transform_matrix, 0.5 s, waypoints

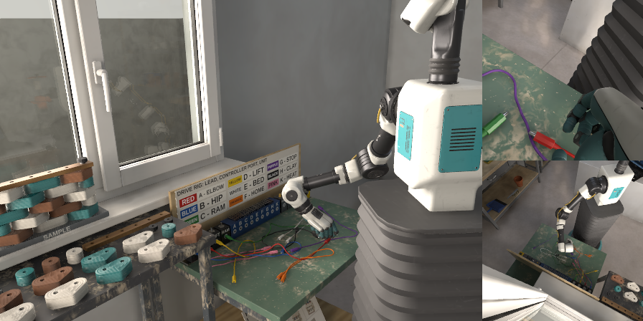R 179 -410 32, -15 -23 -96, -81 58 -1, 11, tips 17 29 106, 17 66 108, 6 44 74, -10 40 66, -21 39 60. Base. Camera 469 944 783, 1 -95 -30, -100 0 -4
matrix: -0.566 -0.811 -0.149 0.179 -0.779 0.585 -0.225 -0.410 0.269 -0.012 -0.963 0.032; gripper: 0.011; thumb: 0.017 0.029 0.106; index: 0.017 0.066 0.108; middle: 0.006 0.044 0.074; ring: -0.010 0.040 0.066; little: -0.021 0.039 0.060
base: 0.000 0.000 0.000

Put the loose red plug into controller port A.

matrix: -0.580 -0.798 -0.163 0.164 -0.767 0.603 -0.219 -0.414 0.273 -0.001 -0.962 -0.002; gripper: 0.012; thumb: 0.017 0.028 0.106; middle: 0.006 0.043 0.074
